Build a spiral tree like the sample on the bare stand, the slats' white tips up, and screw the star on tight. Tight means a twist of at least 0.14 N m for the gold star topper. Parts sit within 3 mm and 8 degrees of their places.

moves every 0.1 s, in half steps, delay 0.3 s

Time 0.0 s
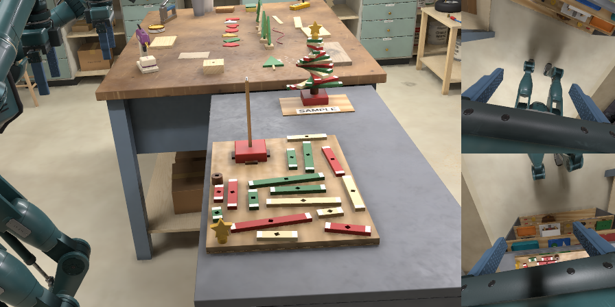C528 R394591517501600501488499599110e387571449 L409596591500600500512500401110e377572652

hold
R500496500 L500496500
R500482500e500482500 L500482500e500482500
R500466500e500464500 L500466500e500464500
R500454500e500454500 L500454500e500454500
R500446500e501452502 L500446500e499452498
R500448500e501454502 L500448500e499454498
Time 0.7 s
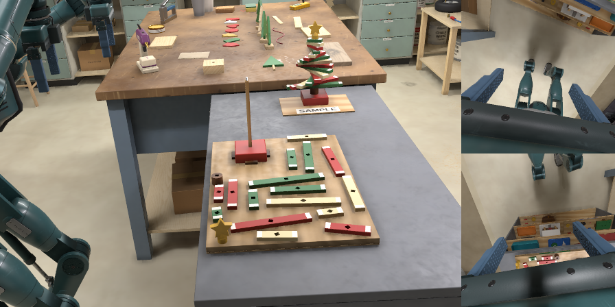C528 R394589517500600501488499599110e387570450 L409594591500600500512500401110e377570652

R500456500e500458500 L500456500e500456500
R500460500e500458500 L500460500e500458500
R500458500e500458500 L500458500e500458500
R500462500e499460498 L500462500e501462502
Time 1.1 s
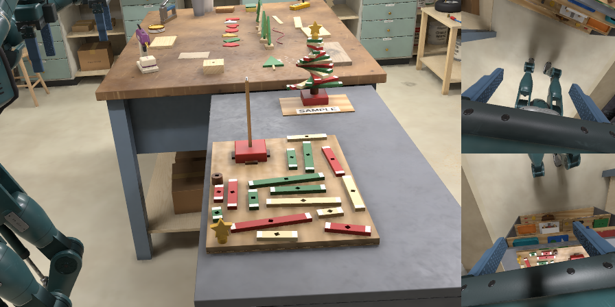C528 R394577516501600501488499599110e388557450 L409582591500600500512500401110e377558651

R500476500e500468496 L500476500e500470504
hold
hold
hold
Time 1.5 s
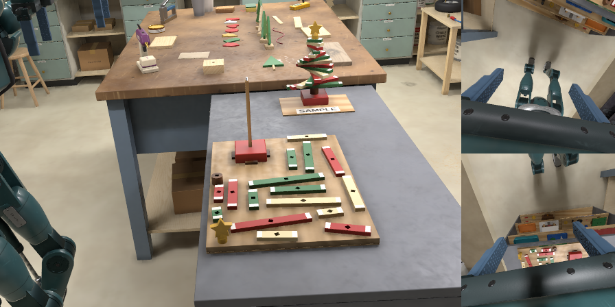C528 R394569517501600501488499599110e387550450 L409574591500600500512500401110e377551652

hold
hold
B502499501
B508498505
B518495512
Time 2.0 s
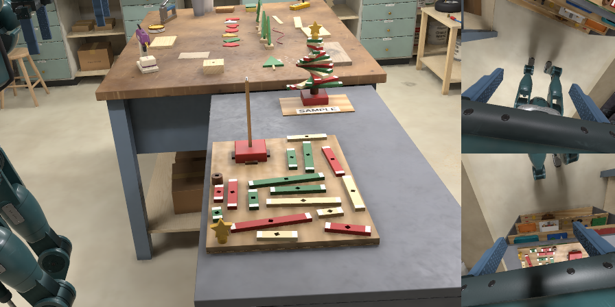C528 R394569516501600501488499599110e387549449 L409574591500600500512500401110e377549652

B530491520
B541488527
B549486532
B555484536
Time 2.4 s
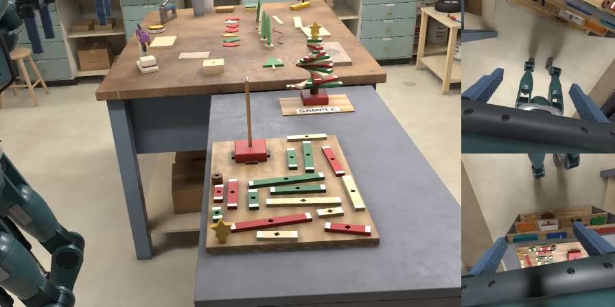C528 R398569517501600501486499599110e393549450 L411574592501600500514500401110e379549652

B559483538
B562483540
B564483542
B563483541
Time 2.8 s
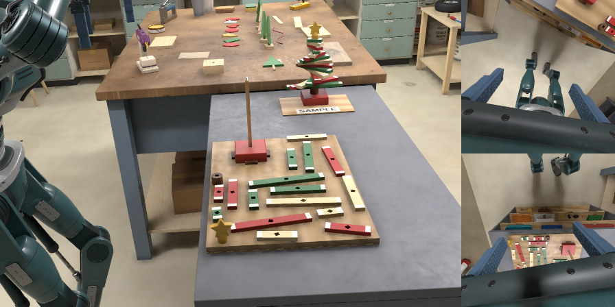C528 R426569523501600501476499597110e432549457 L431574599500600500524500403110e394549656

B559484539
B553486535
B546487531
B537489525
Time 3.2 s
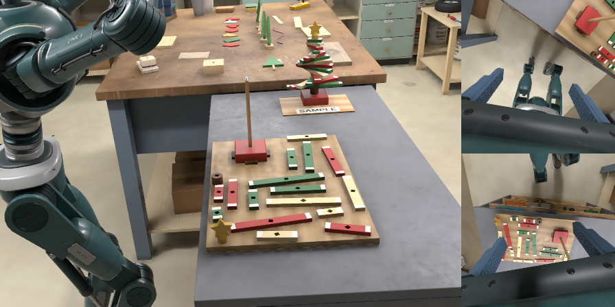C528 R457569534500600501464499593110e471549469 L453574609500600500536500407110e408549662

B527492518
B517495511
hold
hold
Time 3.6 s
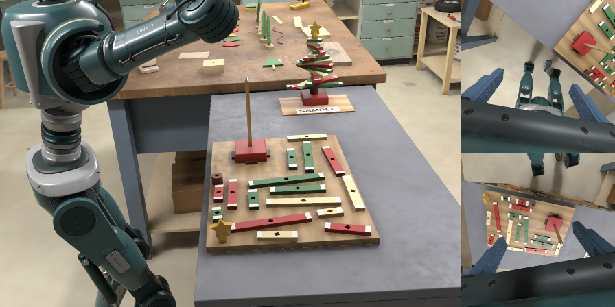C528 R477569544500600501456499590110e494549479 L467574619500600500544500410110e417549667

hold
hold
hold
hold
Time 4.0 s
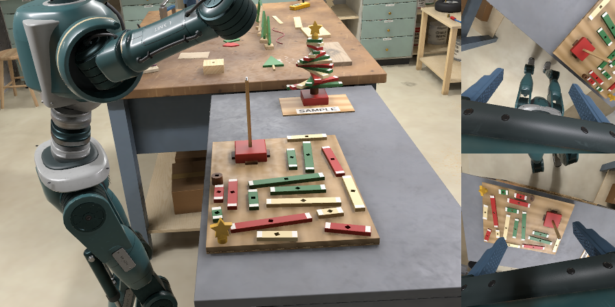C528 R480569545500600501455499589110e496549480 L469574620500600500545500411110e418549667

hold
R499502498500502500460
R499520498497508503460e496500491
R500540496495516509460e492500480
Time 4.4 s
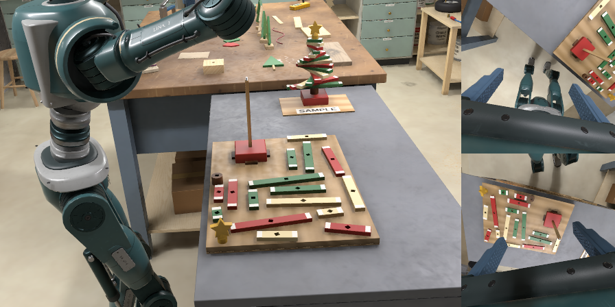C528 R480569545500600501455499589110e496549480 L468574620500600500545500411110e418549667

R499558492494524513460e488502470
R498572490493530516460e494516468
R498578490494534517463e499530472
R498578490495534519500e502540473
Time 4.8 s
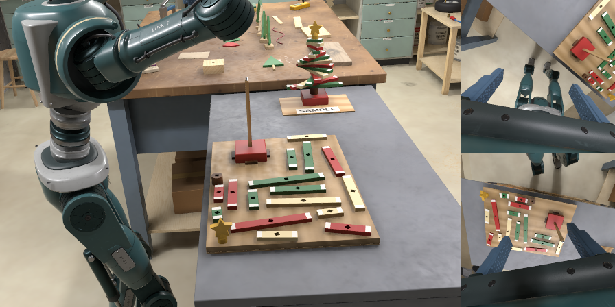C528 R480573545497600499460500592088e495549478 L468574620500600500545500411110e418549667

R499578492497532519500e499540472
R497578493499532520500
R497578493501534519500
R500576494501534519500
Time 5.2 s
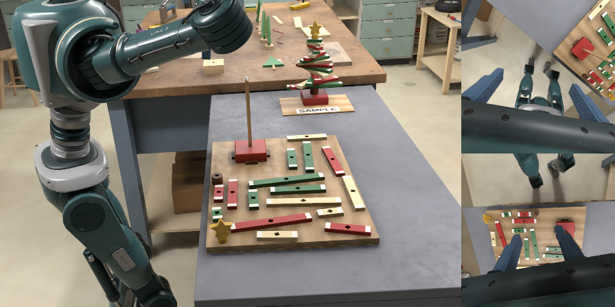C528 R479590543484599497483500599052e495554472 L468574620500600500545500411110e418549667

R500578494501534519500
R498576496503532518500
R498576496505532517500
R500576496505534517500
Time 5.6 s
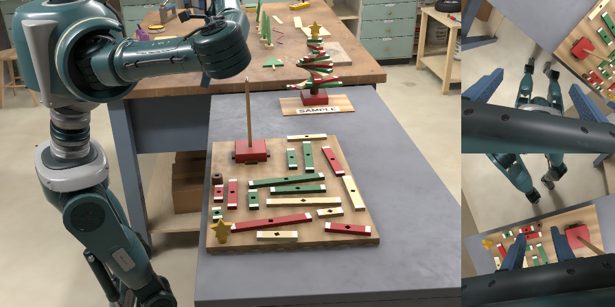C528 R479607541469595502508500600042e494564465 L468574620500600500545500411110e418549667

R500576496507534517500
R501576497507532517500
R503576497509532516500
R503576497510534515500
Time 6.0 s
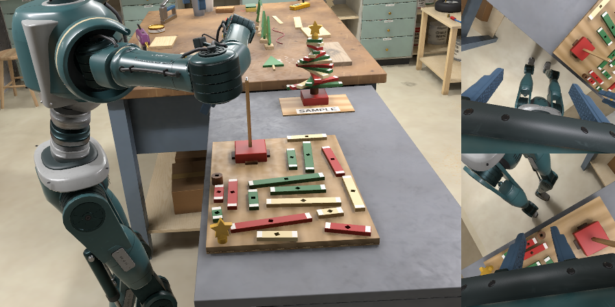C528 R479626540457589516536500593042e488575456 L468574620500600500545500411110e418549667

R503576497510534515500
R504576498512534514500
R504574498512534514500
R506572498512532513500
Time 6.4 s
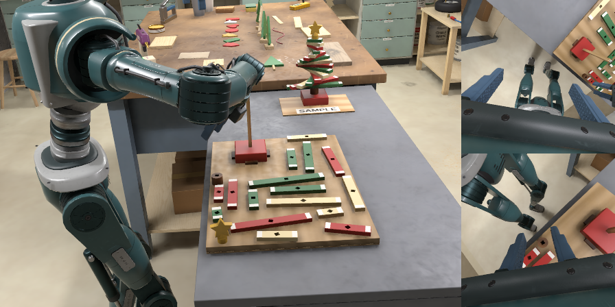C528 R479643539453582533557500582042e483581450 L468574620500600500545500411110e418549667

R506558498510526509500
R504542498509518505500
R502522499505510502500
hold
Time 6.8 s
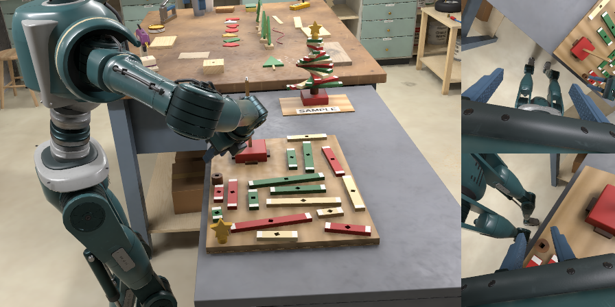C528 R480659539454573551575501566042e480585448 L468574620500600500545500411110e418549667

hold
hold
hold
hold
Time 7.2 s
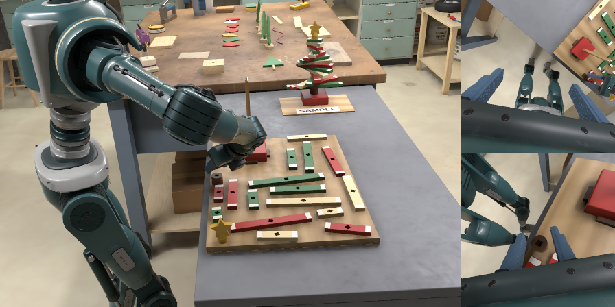C528 R480663538457571556579500561042e479586447 L468574620500600501545500411110e418549667

hold
R499498503
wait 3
R501516491
R503530486
R502538488
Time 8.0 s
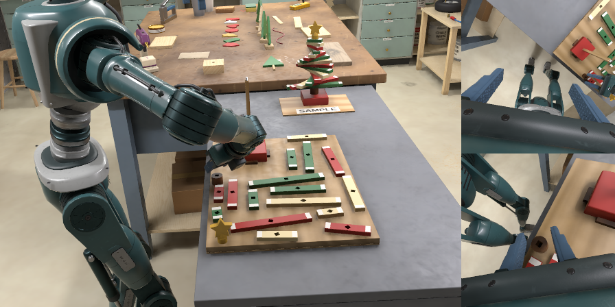C528 R480662539457571556579500561042e480586447 L468574620500600501545500411110e418549667

R500536496e512508513
R500524500
R501510502500500500480
R500506500
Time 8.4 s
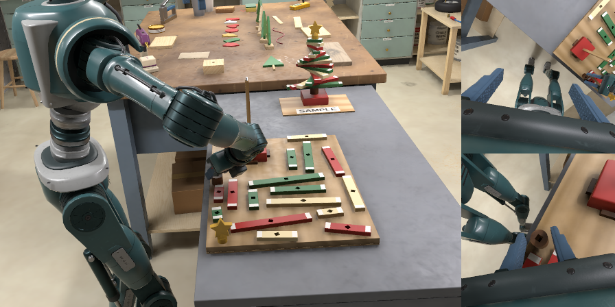C528 R480669537456571556579500561042e481588449 L468574620500600501545500411110e418549667

hold
hold
hold
R500476500
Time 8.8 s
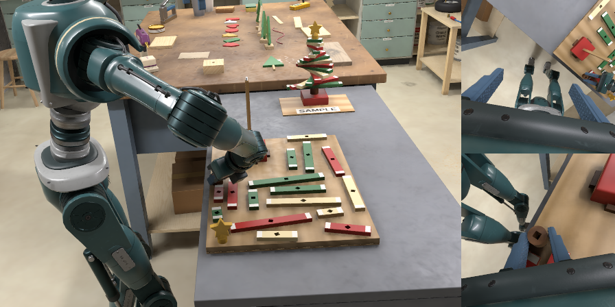C528 R480671537456570556579500561030e481588449 L468574620500600501545500411110e418549667

R503446503500500500490
R511424517500498500500
R521410530500496500500
R529406540500494500500
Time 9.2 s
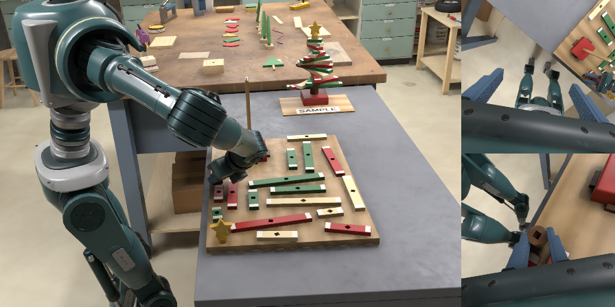C528 R480669537456570556579500561029e481587449 L469574620500600501545500411110e418549667

R533406545500492500500
R533408545500492500500e531482528
R536406546500494500500e532478532
R536406546501494502500e535478538
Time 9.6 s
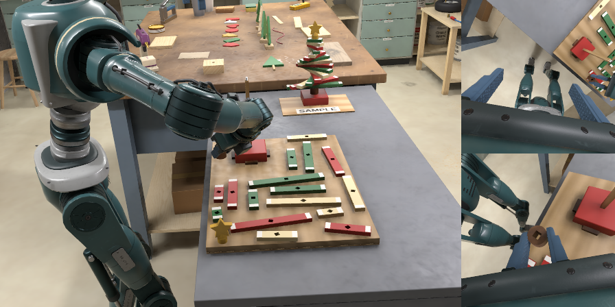C528 R486648544455571554577500564029e483583450 L468574620500600501545500411110e418549667

R536406546501494502500e536476541
R534408547500494500500e534476547
R533410545500494500500e532472547
R528428536500494500500
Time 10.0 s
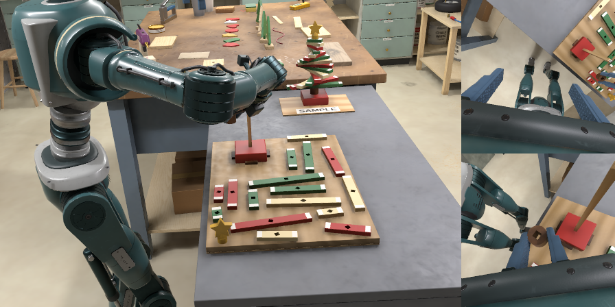C528 R492630552453571552574500567029e488579455 L468574620500600501545500411110e418549667

R519448525
R510472513
R504490505502500499500
R500500500
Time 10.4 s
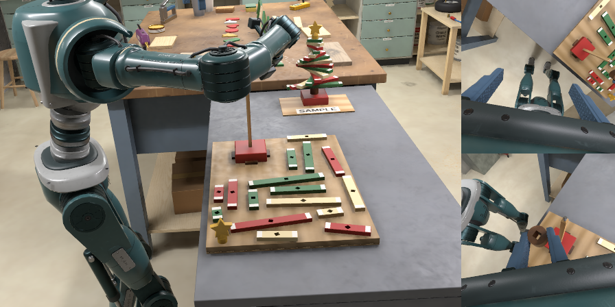C528 R500611562450571550571501571029e496573467 L468574620500600500545500411110e418549667

hold
hold
hold
R500502500
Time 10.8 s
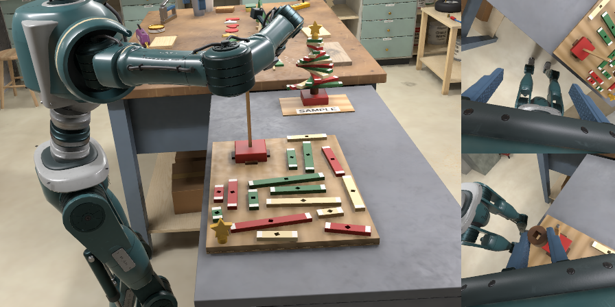C528 R501608563450571550571500571029e496573467 L468574620500600501545500411110e418549667

R502502499
R502502499
hold
hold
R505502522
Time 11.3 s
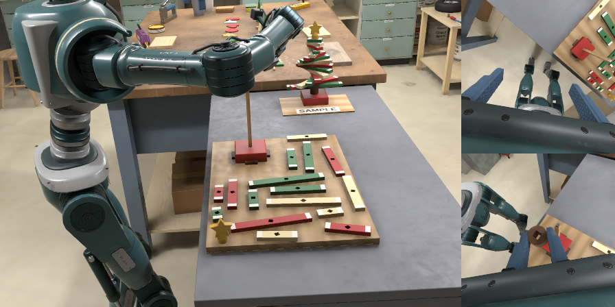C528 R501609563450571550571500571029e496573467 L468574620500600501545500411110e418549667

R511502543
R514504550
R512508545500500500500
R507516527
R502524510
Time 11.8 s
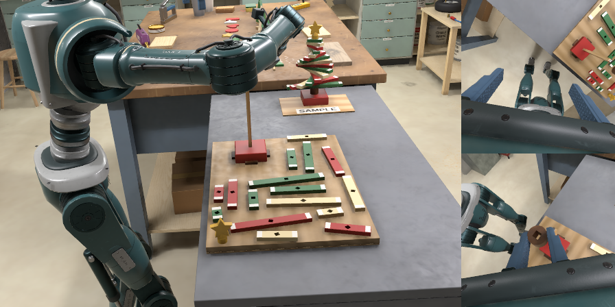C528 R502609569450571550571500571029e499573474 L468574620500600501545500411110e418549667

R502528499
R501532497
R500550500
R501572502
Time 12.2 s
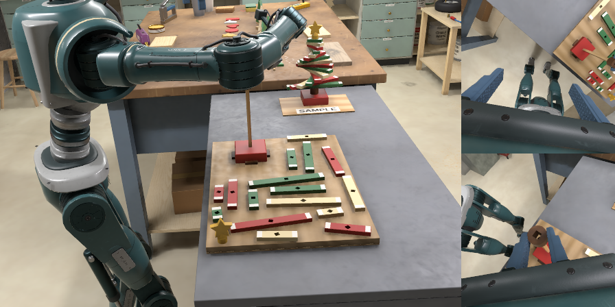C528 R503613574450571550571500571029e501575477 L468574620500600501545500411110e418549667

R501590502e504526509
R500602500
R500606500
R500610500
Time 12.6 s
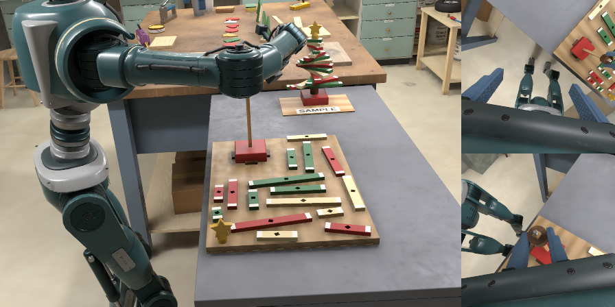C528 R503623574450571550570500571029e501578477 L468574620500600501545500411110e418549667

R500604500
R502598499
R502576499
R500550500
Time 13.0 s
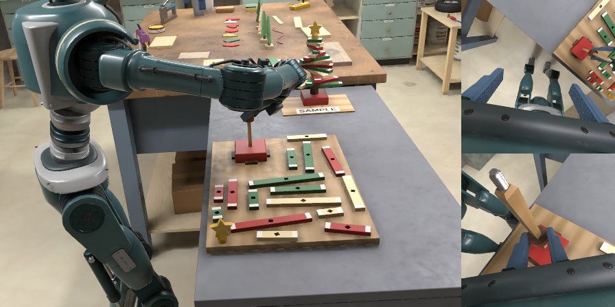C528 R503649574449570550570500571029e501590481 L468574620500600501545500411110e418550667

R501526502
R500512500500500500514
hold
R500500500
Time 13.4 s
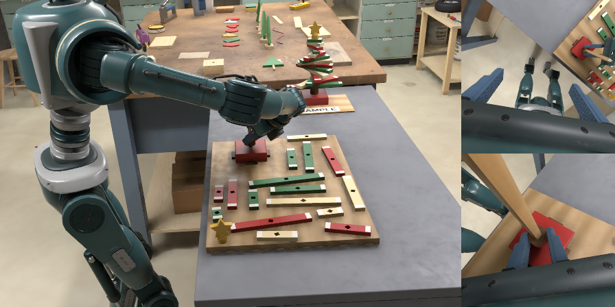C528 R503663574450571550570500571029e501595483 L468574620500600501545500411110e418550667

hold
hold
hold
hold
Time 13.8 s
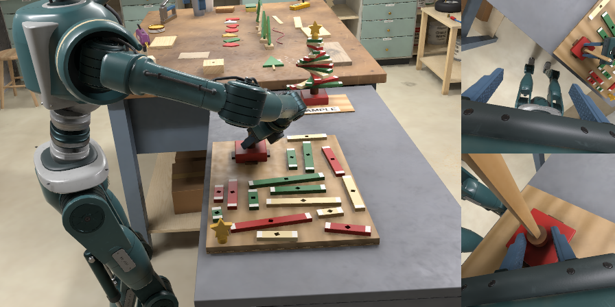C528 R503664574450570550570500571043e501596484 L469574620500600501545500411110e418550667

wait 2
R511480489
R524462475499496498493
R534468460498484496500
R536488451497472497500
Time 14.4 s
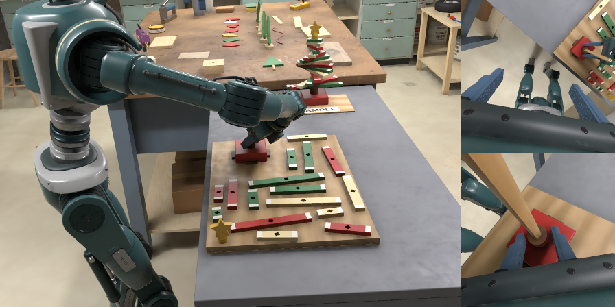C528 R503664573449571550570500571043e501596484 L468574620500600501545500411110e418550667

R537502448496464495500
R536510451495462493500
R534514452495464493500
R534514452498464494500
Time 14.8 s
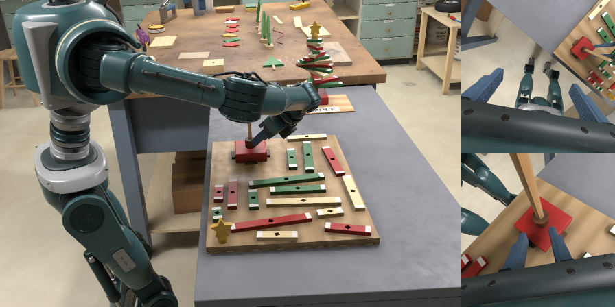C528 R512659563444573539556500583036e501593484 L468574620500600501545500411110e418550667

R536514451498462494500
R536516451497462493500
R536514451499464492500
R536514451499464492500
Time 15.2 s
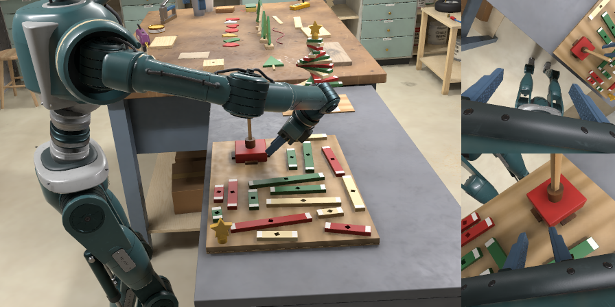C528 R520661552439576520531500595036e503594491 L468574620500600501545500411110e418550667

R536514451499464492500
R537514453499464492500
R530510462500470494500
R522508474500480496500
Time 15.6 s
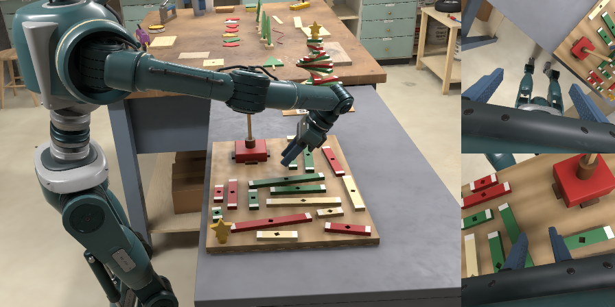C528 R528664541440580503505500600036e504594498 L468574620500600501545500411110e418550667

R512504487499490498500
R503502497499496498500
R500500500
hold
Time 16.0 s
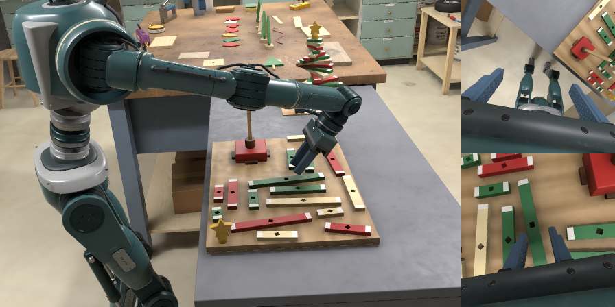C528 R532666535443582493489500599036e504595502 L468574620500600501545500411110e418550667

hold
hold
R500504494
R497508486
R497514488
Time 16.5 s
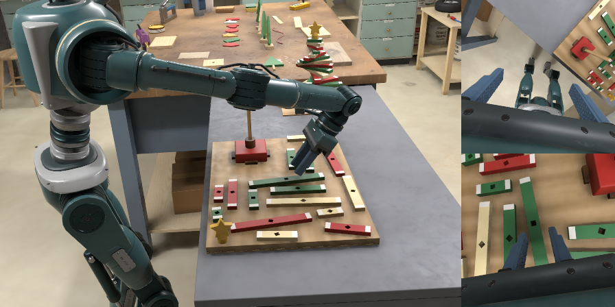C528 R532666535443582493488500599036e504595501 L468574620500600501545500411110e418550667

R500518496
R500520500500498500500
R500520500
R500514500
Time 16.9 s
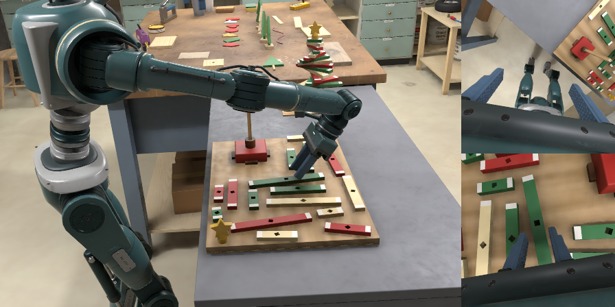C528 R532668533443582493488500599036e504595500 L468574620500600501545500411110e418550667

R500508500500500500480
R500504500
hold
R500502500
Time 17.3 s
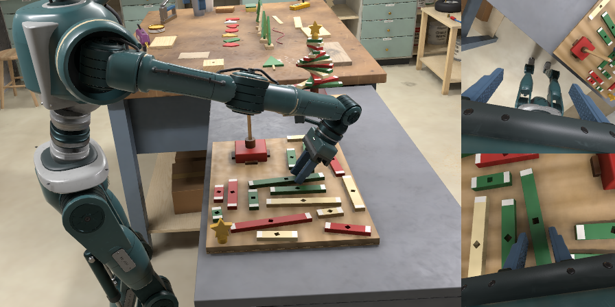C528 R532672533443582493487500599036e503598502 L468574620500600501545500411110e418550667

hold
hold
R500478500500500500490e504480490
R501454502500504500500
R503442507500514500500
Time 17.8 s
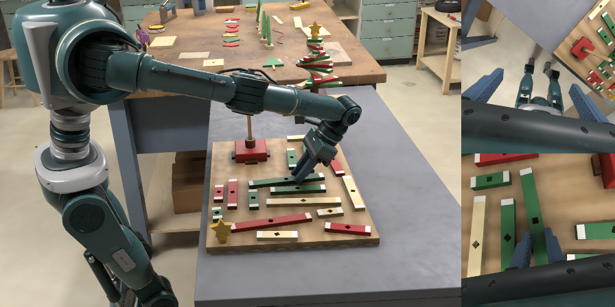C528 R532672533443582493487500599023e503598502 L468574620500600501545500411110e418550667

R505446513501526502500
R508456519501534502500
R510464520500536500500
R510468520500536500500
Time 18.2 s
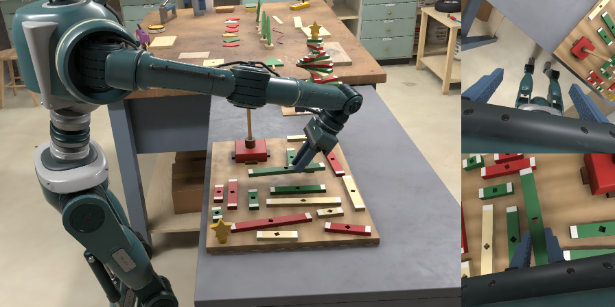C528 R533662535443582498497500600023e504592497 L468574620500600501545500411110e418550667

R510468520500536500500
R510468520500536500500
R509470518500536500500
R509468518501536502500
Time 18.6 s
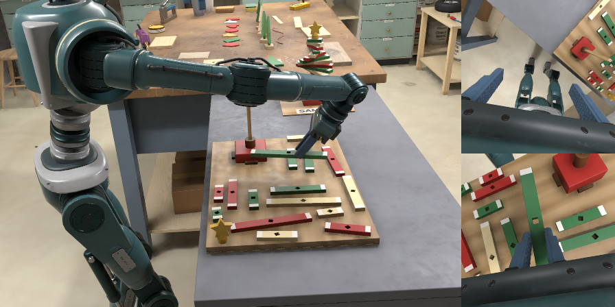C528 R535654539445582514524500597023e504589492 L468574620500600500545500411110e418550667

R510468520501534502500
R512468519500536500500
R509468518500536500500
R503466518500536500500
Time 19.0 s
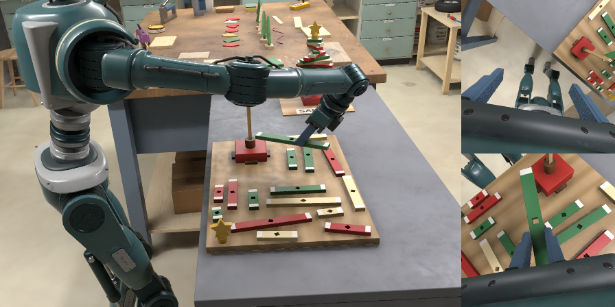C528 R537647543450582528550500587023e503586487 L468574620500600500545500411110e418550667

R498464520500536500500e492476464
R491462521500536500500
R485460521500536500500
R477458522500536500500
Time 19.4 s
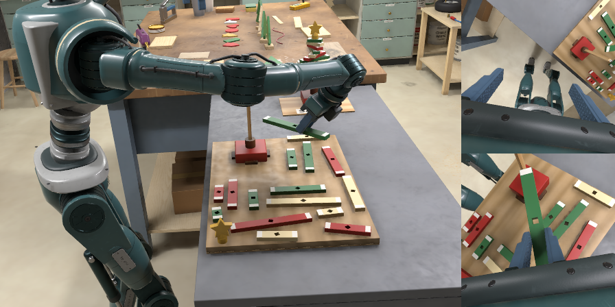C528 R538641547458582539569500573023e502584482 L468574620500600500545500411110e418550667

R470456523501536502500
R462452524501536502500
R456450524500534500500
R450448525500534500500
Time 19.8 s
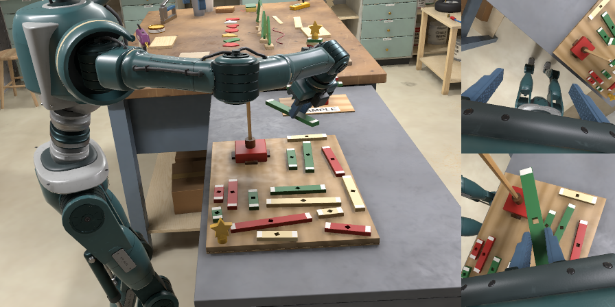C528 R534632552471582549586500551023e499579472 L468574620500600500545500411110e418550667

R443446525499536503500
R441446526499536503500
R443448525500534500500
R454458521500528500500
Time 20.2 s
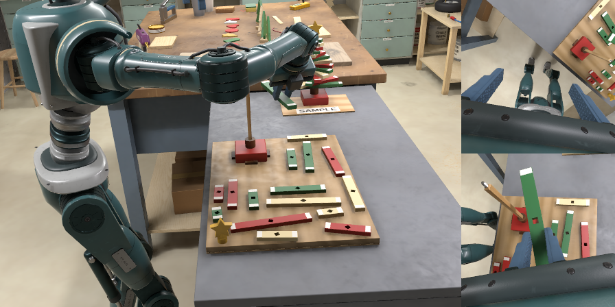C528 R525621557485582555596499527023e494574463 L468574620500600500545500411110e418550667

R467470514501520502500
R483486507501510502500
R496496502500504500500
hold
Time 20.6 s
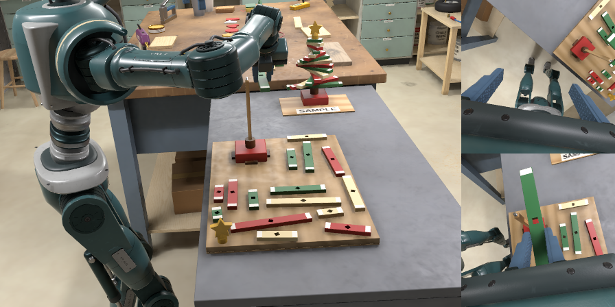C528 R513610562498582557600500503023e490569459 L468574620500600500545500411110e418550667

R500500500
R496500502
R483502511
R470504521e506490510
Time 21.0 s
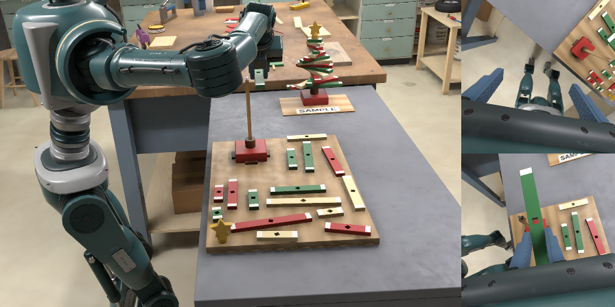C528 R512609562500582558600500501023e490569459 L468574620500600501545500411110e418550667

R464506523e508490514
R470508521500498500500e507492512
R481516512
R493520503
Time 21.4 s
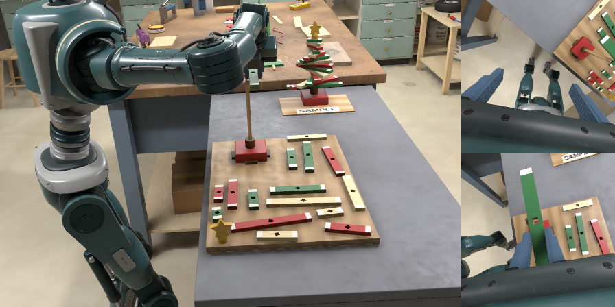C528 R508610565500582558600500501023e491568460 L468574620500600501545500411110e418550667

R497526499
R500528500
R500544500
R500560500
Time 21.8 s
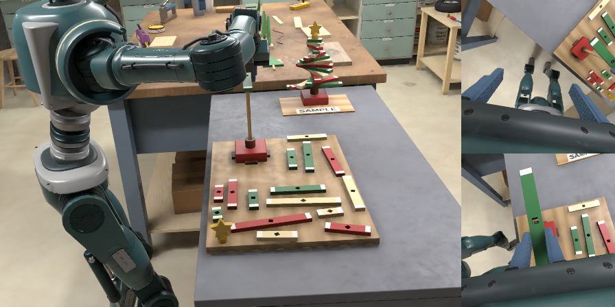C528 R504614568499582557600500502023e492568462 L468574620500600501545500411110e418550667

R502580499
R502592499
R500598500500502500500e509526511
R500596500
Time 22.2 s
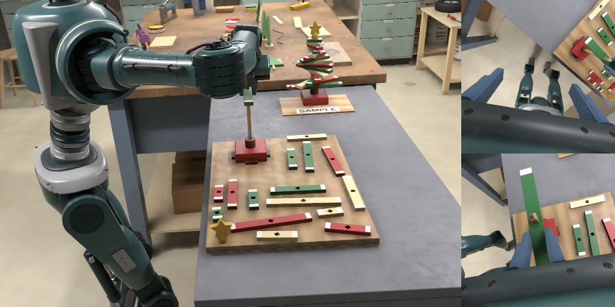C528 R504624568499582557600500502023e492571462 L468574620500600501545500411110e418550667

R500594500
R502586499
R502566499
R502542499
